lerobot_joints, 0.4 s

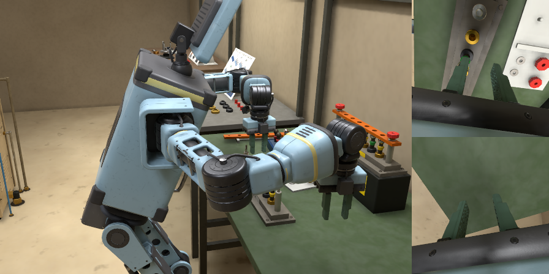R joints 112 79 -79 101 -88 100 -65, 435 -487 180, 0 1 -100, 100 -6 0, 38. L joints 112 24 -86 119 91 -94 15, 375 50 136, 0 0 -100, 98 18 0, 35. Torso joints 440. Base. Camera -1 -1346 731, 12 93 -36, 99 -13 0
{"right_j1.pos": 112.2, "right_j2.pos": 79.2, "right_j3.pos": -78.6, "right_j4.pos": 101.1, "right_j5.pos": -87.6, "right_j6.pos": 100.4, "right_j7.pos": -64.6, "right_grip.pos": 35, "left_j1.pos": 111.6, "left_j2.pos": 23.8, "left_j3.pos": -85.5, "left_j4.pos": 118.6, "left_j5.pos": 90.7, "left_j6.pos": -93.9, "left_j7.pos": 15.2, "left_grip.pos": 32, "t1.pos": 440.4, "forward.pos": 0.0, "left.pos": 0.0, "turn_left.pos": 0.0}

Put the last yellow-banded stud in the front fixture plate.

{"right_j1.pos": 112.4, "right_j2.pos": 79.2, "right_j3.pos": -78.5, "right_j4.pos": 101.1, "right_j5.pos": -87.6, "right_j6.pos": 100.6, "right_j7.pos": -64.6, "right_grip.pos": 35, "left_j1.pos": 111.7, "left_j2.pos": 37.2, "left_j3.pos": -85.3, "left_j4.pos": 114.8, "left_j5.pos": 90.7, "left_j6.pos": -93.8, "left_j7.pos": 9.1, "left_grip.pos": 32, "t1.pos": 439.4, "forward.pos": 0.0, "left.pos": 0.1, "turn_left.pos": 0.0}
